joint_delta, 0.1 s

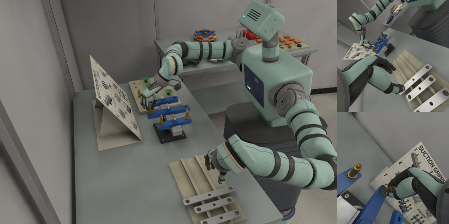R joints 101 34 -63 90 90 -107 101, 587 17 133, 4 -4 -100, 99 12 3, 6, tips 12 30 105, 17 50 106, 4 48 106. L joints 35 85 3 89 164 -124 -20, 439 421 143, 0 0 -100, -13 99 0, 44, tips 13 -11 105, 17 -67 106, 3 -68 105. Torso joints 180. Base. Camera 656 911 750, -13 -80 -58, -98 18 -3

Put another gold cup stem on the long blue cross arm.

R500501500500501500500494t501506498i500497499m499498499 L500500500500500500500501t500500500i500500500 B500500500
